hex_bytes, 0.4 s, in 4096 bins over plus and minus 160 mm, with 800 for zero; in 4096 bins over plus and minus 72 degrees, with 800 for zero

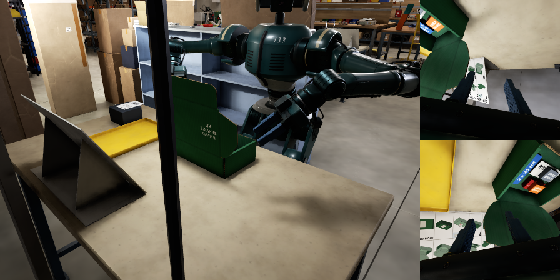R -156 331 1083, -5 77 -63, 99 -5 -13, 55. L 133 320 695, -76 64 0, 4 4 -100, 55. Base. Camera 527, 0 43 90, 100 1 0

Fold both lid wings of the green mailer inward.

5CA5DF96C76370A76D7F0800800800800800800812800800800
